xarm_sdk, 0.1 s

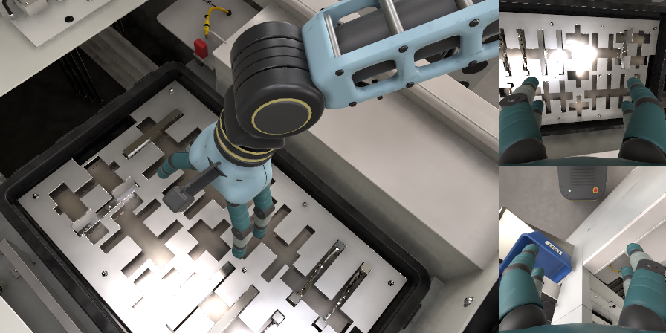R 347 3 332, 0 0 -100, 0 100 0, 112, tips 19 -66 131, 19 66 131, -19 66 131, -19 -66 131. L 507 560 244, 26 8 -96, 69 -72 13, 112, tips 19 66 131, 19 -66 131, -19 -66 131, -19 66 131. Camera 487 736 713, -5 -43 -90, -100 3 4
right.set_servo_cartesian([347.0, 2.6, 331.9, -179.9, 0.0, -180.0])
right.set_gripper_position(850)
right.move_thumb(18.6, -65.8, 131.2)
right.move_index(18.6, 65.7, 131.2)
right.move_middle(-18.6, 65.7, 131.2)
right.move_ring(-18.6, -65.7, 131.2)
left.set_servo_cartesian([507.1, 560.0, 243.9, 172.6, -13.7, 45.6])
left.set_gripper_position(850)
left.move_thumb(18.6, 66.1, 131.1)
left.move_index(18.6, -66.1, 131.0)
left.move_middle(-18.6, -66.1, 131.0)
left.move_ring(-18.6, 66.1, 131.0)

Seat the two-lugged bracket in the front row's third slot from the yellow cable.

right.set_servo_cartesian([348.8, 2.5, 331.5, -179.9, -0.1, -180.0])
left.set_servo_cartesian([551.6, 530.9, 206.2, 173.8, -12.9, 47.5])
left.move_thumb(18.6, 66.1, 131.0)
left.move_index(18.6, -66.2, 131.0)
left.move_ring(-18.6, 66.2, 131.0)
